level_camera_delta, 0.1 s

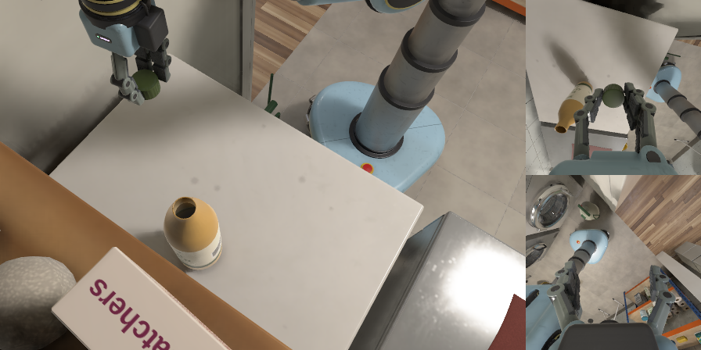R 135 309 996, 0 100 0, -20 0 98, 104. L -134 472 331, 0 100 -1, 39 1 92, 35. Camera 711, 5 92 39, 100 -5 0

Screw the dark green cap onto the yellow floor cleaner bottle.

R500500499 L514484459500494500465
